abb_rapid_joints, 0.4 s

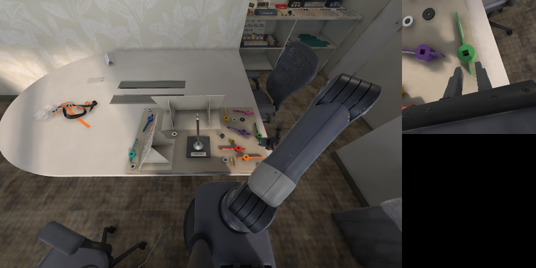R joints 43 55 109 118 30 23, 458 -237 52, 64 0 -77, 0 -100 0, 25. Torso joints 505. Base. Head 0 56. Camera 12 152 778, 56 0 -83, 0 -100 0
MoveAbsJ [43.0,54.9,108.6,118.0,29.7,22.6], vmax, fine, tool0;
g_MoveTo 25.0;
Set_torso [505.0];
Set_base [0.0,0.0,0.0];
Set_head [-0.1,56.1];

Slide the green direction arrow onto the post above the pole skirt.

MoveAbsJ [42.6,56.9,107.6,120.0,30.2,20.7], vmax, fine, tool0;
g_MoveTo 19.3;
Set_base [0.0,-0.1,0.0];
